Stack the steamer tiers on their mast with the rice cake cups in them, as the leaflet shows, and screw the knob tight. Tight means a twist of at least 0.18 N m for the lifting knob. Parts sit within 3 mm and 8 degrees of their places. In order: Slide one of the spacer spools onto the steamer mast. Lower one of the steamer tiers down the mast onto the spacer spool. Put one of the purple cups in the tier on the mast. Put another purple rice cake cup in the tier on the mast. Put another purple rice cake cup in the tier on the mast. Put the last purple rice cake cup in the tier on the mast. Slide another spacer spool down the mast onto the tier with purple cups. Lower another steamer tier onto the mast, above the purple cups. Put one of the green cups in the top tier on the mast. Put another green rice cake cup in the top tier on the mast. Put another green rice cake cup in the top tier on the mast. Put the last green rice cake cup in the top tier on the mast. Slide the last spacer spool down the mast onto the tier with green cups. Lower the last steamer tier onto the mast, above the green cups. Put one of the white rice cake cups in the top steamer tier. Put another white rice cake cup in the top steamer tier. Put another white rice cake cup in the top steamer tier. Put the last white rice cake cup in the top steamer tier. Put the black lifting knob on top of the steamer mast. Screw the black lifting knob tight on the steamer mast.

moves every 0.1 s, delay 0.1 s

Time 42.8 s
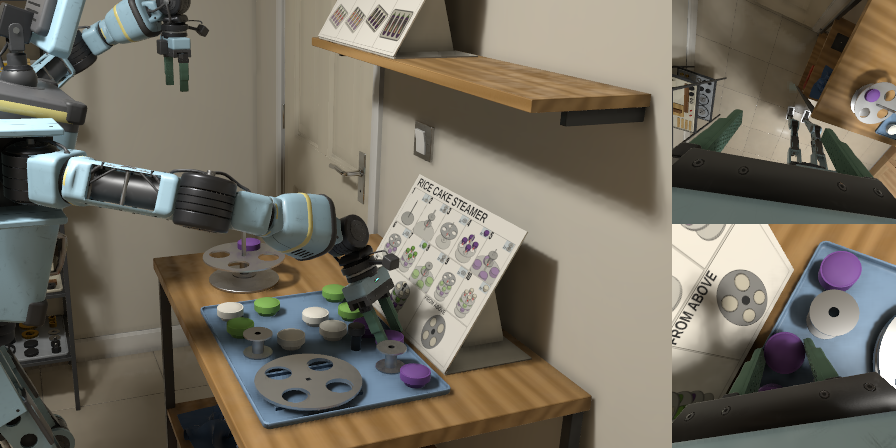C519 R531681599544587476452500412054e446606572 L397590773500600500548500412110e329569779

R500479500
R500481500e499488497
R500486500
R500492500
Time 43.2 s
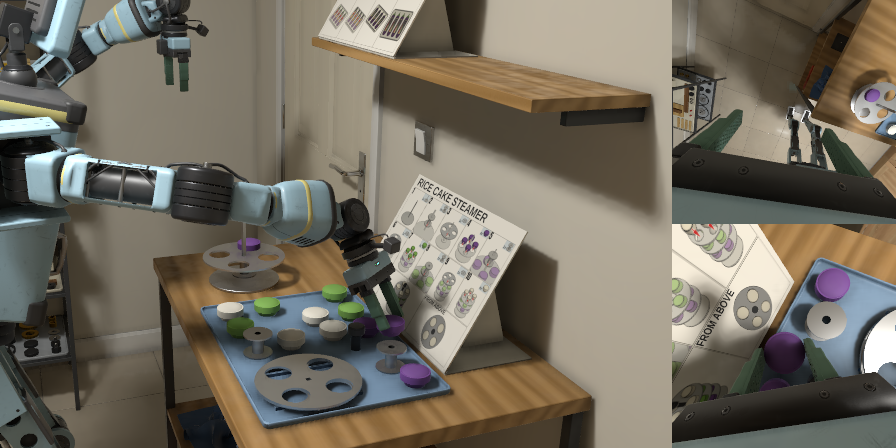C519 R531672599544587476452500412054e446602571 L397589773500600500548500412110e329569779

hold
hold
hold
R496492503
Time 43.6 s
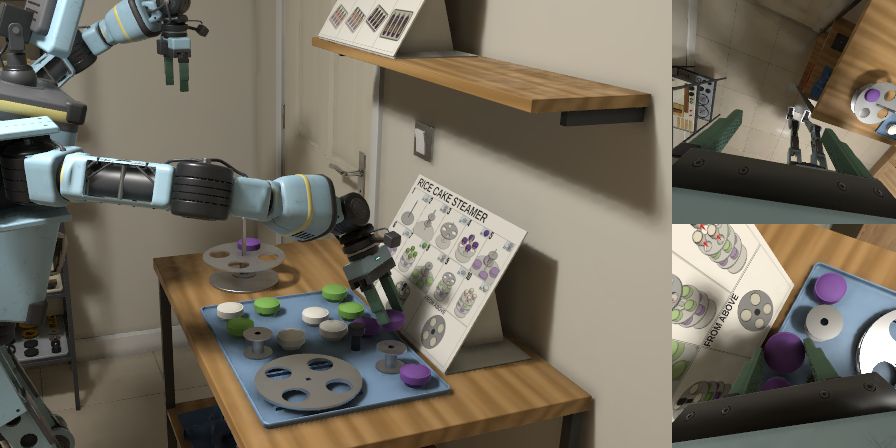C519 R531670599544587476452500412054e446601570 L397589773500600500548500412110e329569779

R491484508500499500500
R482482516
R471485524500499500500
R463489530500498500500
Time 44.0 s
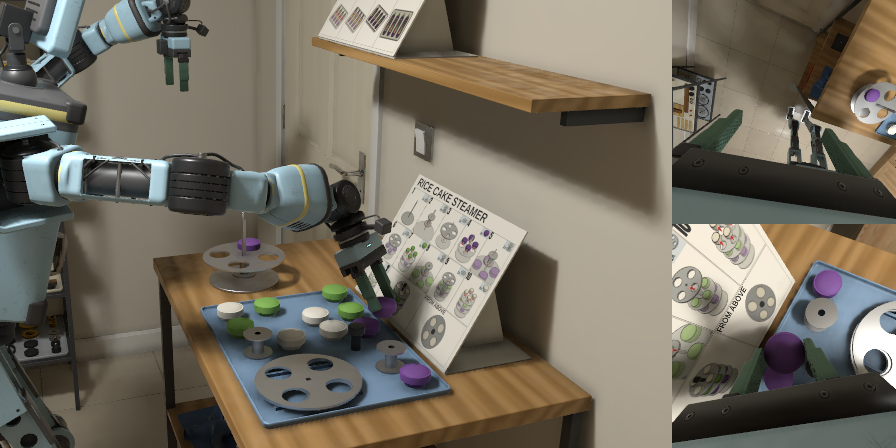C519 R524664606544586477454500411054e445597567 L397589773500600500548500412110e329569779

R459492533500498500500
R458495533500498501500e500492501
R457496533500498501500e501492504
R456496533500498501500e502494507
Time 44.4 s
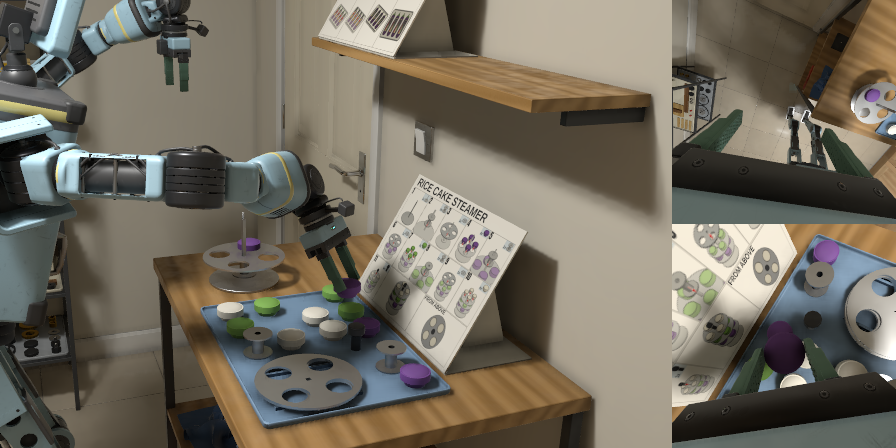C519 R508661618545587478456500410054e444595566 L397590773500600500548500412110e329569779

R456496533500497500500e503495510
R456497533
R456498533500498501500
R456497532500498501500
